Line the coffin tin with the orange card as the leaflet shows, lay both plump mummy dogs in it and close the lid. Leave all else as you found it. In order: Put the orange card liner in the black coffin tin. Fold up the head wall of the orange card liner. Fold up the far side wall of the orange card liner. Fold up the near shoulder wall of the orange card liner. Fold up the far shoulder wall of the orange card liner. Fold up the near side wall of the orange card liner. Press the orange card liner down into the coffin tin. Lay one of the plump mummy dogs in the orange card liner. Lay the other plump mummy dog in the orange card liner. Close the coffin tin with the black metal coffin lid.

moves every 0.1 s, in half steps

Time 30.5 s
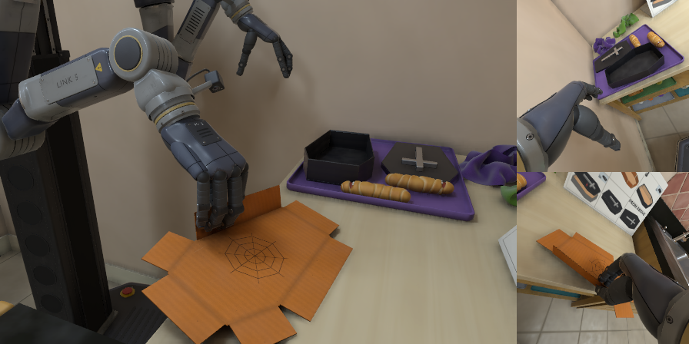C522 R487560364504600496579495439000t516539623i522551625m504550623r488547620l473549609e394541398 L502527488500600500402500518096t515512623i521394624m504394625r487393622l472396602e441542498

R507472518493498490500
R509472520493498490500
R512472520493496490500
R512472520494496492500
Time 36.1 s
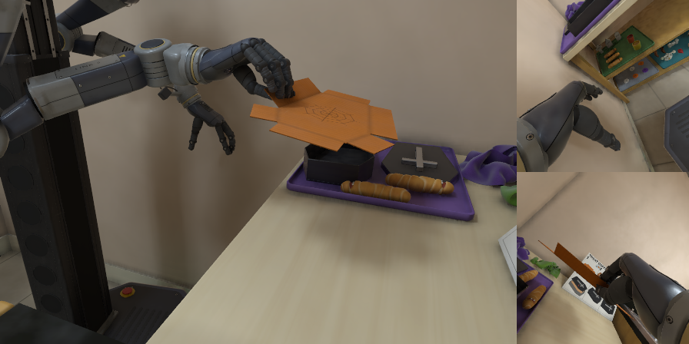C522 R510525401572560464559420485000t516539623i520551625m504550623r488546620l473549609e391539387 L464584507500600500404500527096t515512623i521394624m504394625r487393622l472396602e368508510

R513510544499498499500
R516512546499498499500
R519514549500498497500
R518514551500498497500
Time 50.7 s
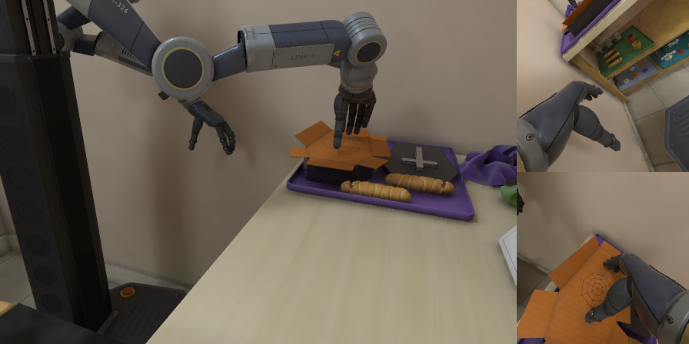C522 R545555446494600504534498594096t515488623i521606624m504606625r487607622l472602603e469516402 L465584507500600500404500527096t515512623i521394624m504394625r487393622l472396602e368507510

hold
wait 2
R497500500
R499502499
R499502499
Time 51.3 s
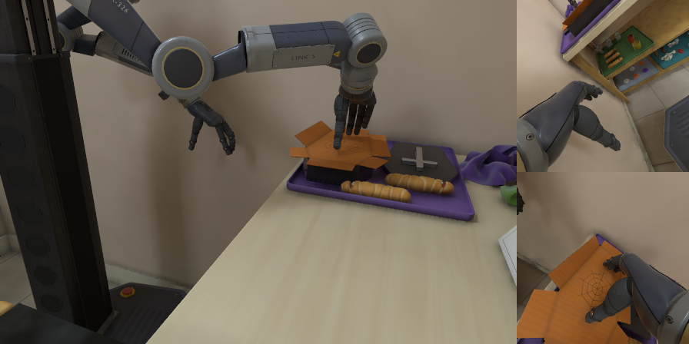C522 R545556446494600504534498594096t515488623i521606624m504606625r487607622l472603603e469516402 L465584507500600500404500527096t515512623i521394624m504394625r487393622l472396602e368507510

R499502499
R499502501
R499502501499500501500
R497502500
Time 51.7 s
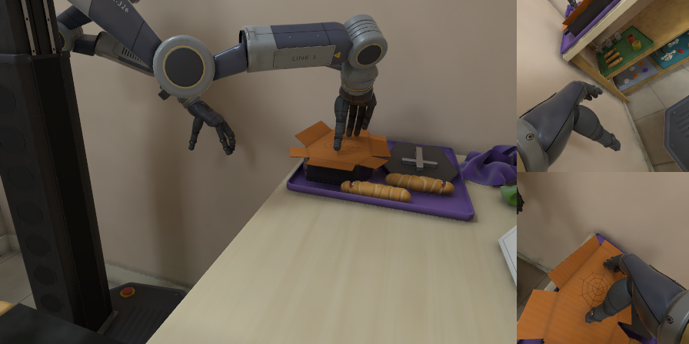C522 R545557446493600504534499594096t515488623i521606624m504606625r487607622l472603603e469515403 L465584507500600500404500527096t515512623i521394624m504394625r487393622l472396602e368507510

R497502500
hold
R499500499
R499502499
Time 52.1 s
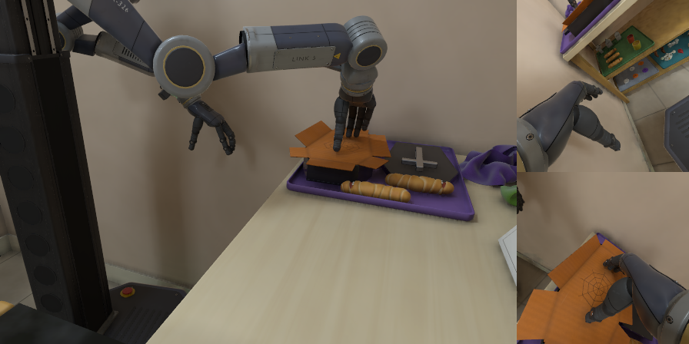C522 R545557446493600503534499594096t515488623i521606624m504606625r487607622l472603603e469516403 L465584507500600500404500527096t515512623i521394624m504394625r487393622l472396602e368507510

hold
R499502501
hold
R497502500
R497498500
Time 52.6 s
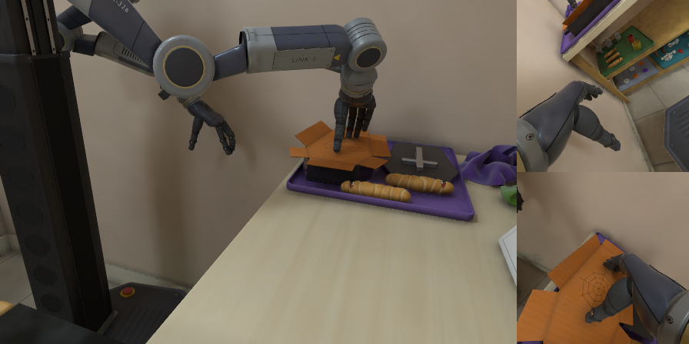C522 R545558447493600504534499594096t515488623i521606624m504606625r487607622l472603603e469516403 L465584507500600500404500527096t515512623i521394624m504394625r487393622l472396602e368507510

hold
R499498499
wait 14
R496502499501500499500
R496504499504500499500
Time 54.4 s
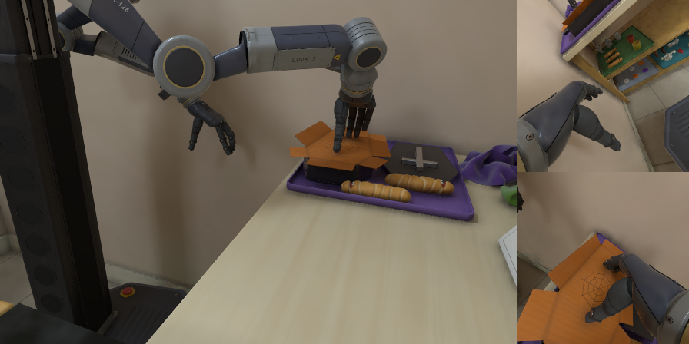C522 R545558447493600504534499594096t515488623i521606624m504606625r487607622l472604603e469516403 L465584507500600500404500527096t515512623i521394624m504394625r487393622l472396602e368507510

R497504497504500499500
hold
R497500500
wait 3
R497500500500498500500m499500500
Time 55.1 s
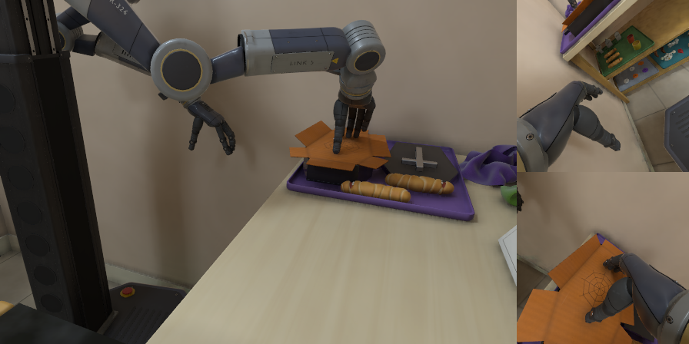C522 R545558447494600506534496594096t515488623i521606624m504606625r487607622l472604603e468517402 L465584507500600500404500527096t515512623i521394624m504394625r487393622l472396602e368508510

hold
R499500501500498500500
R499500501500498500500t500501500
R497500500500496500500m501500500
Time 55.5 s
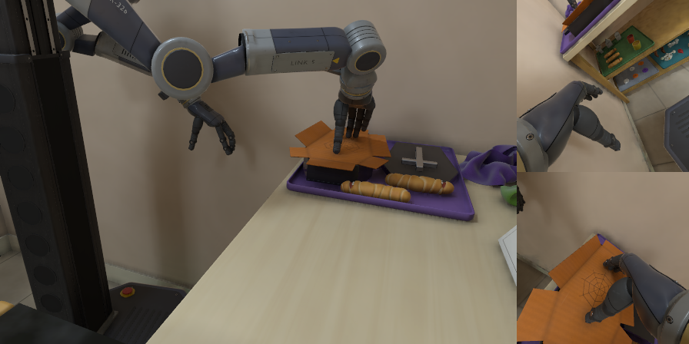C522 R545558447494600506533496594096t515487622i521606624m503606625r487607622l472604603e468516403 L465584507500600500404500527096t515512623i521394624m504394625r487393622l472396602e368507510

R497500500t500502500
Rt500503500
Rt500504501
hold
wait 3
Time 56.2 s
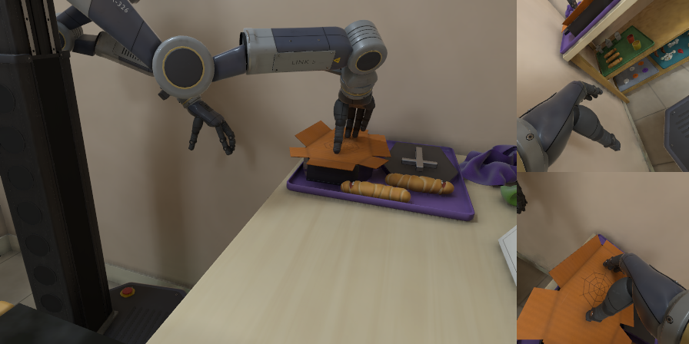C522 R545558447494600506532497595096t515490623i521606624m504606625r487607622l472604603e469516403 L465584507500600500404500527096t515512623i521394624m504394625r487393622l472396602e368507510

hold
hold
hold
hold
hold
R497500500
Rm500500501
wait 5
Rm500500499
hold
hold
hold
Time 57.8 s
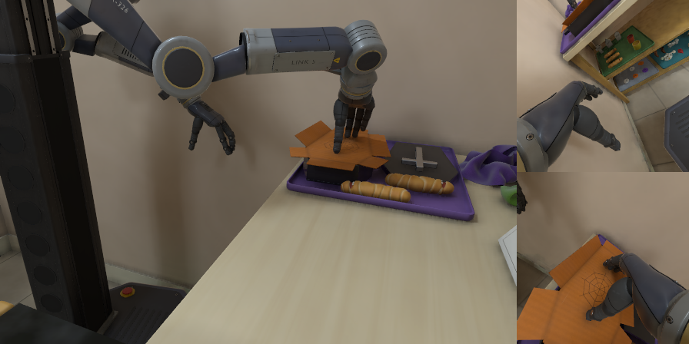C522 R545558447494600505532497595096t515491623i521606624m504606625r487607622l472604603e469516403 L465584507500600500404500527096t515512623i521394624m504394625r487393622l472396602e368507510

hold
hold
Rt501501500
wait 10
R499500501500498500500
hold
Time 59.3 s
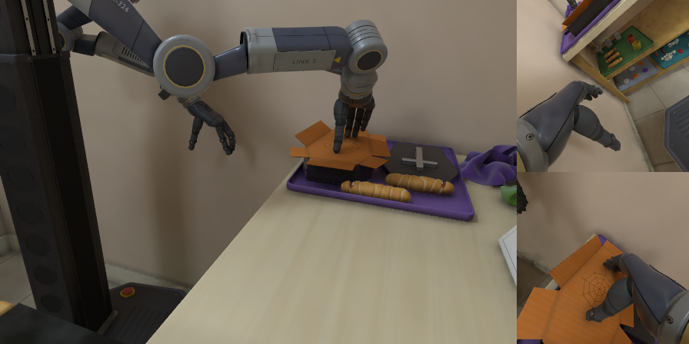C522 R545558447494600505531497595096t516491623i521606624m504606625r487607622l472604603e469515403 L465584507500600500404500527096t515512623i521394624m504394625r487393622l472396602e368507510

R497500500500496500500
hold
R500498500500498500500m500500501
R500500500500498500500
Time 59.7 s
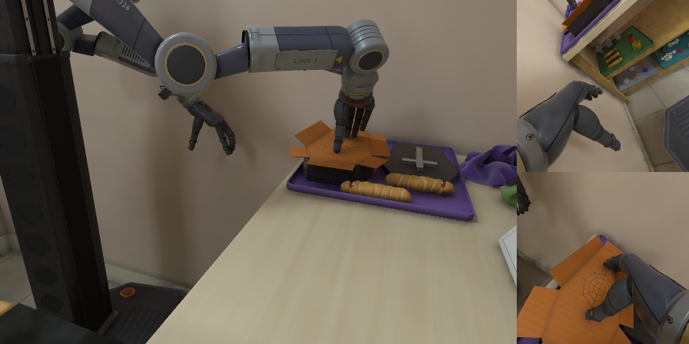C522 R545558447494600505529497596096t516491623i521606624m504606625r487607622l472604603e470515403 L465584507500600500404500527096t515512623i521394624m504394625r487393622l472396602e368507510

Rt499499501
R497500500t499497500m500501500
hold
Rt499498499
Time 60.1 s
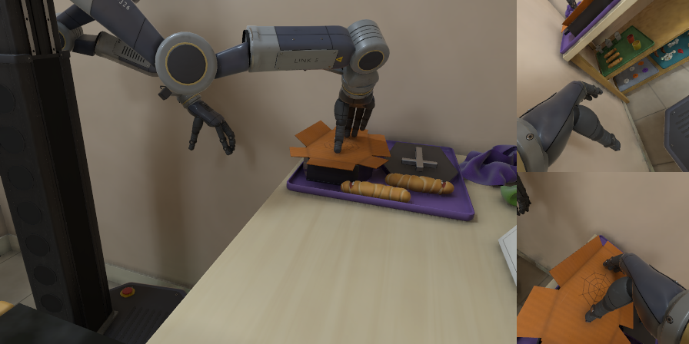C522 R545558447494600505529497596096t515489623i521606624m504606626r487607622l472604603e470514403 L465584507500600500404500527096t515512623i521394624m504394625r487393622l472396602e368507510

Rt499498500
hold
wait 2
Rm501501500
R497500497500498500500t500501500
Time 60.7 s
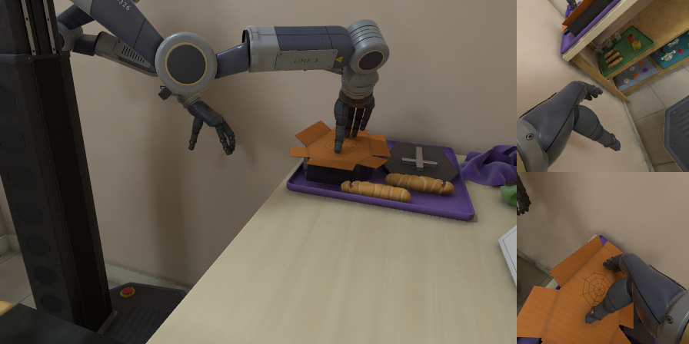C522 R545558447494600505529497596096t515487623i521606624m504606625r487607622l472604603e470514403 L465584507500600500404500527096t515512623i521394624m504394625r487393622l472396602e368507510

hold
R499502499500498500500
hold
R497502500500498500500
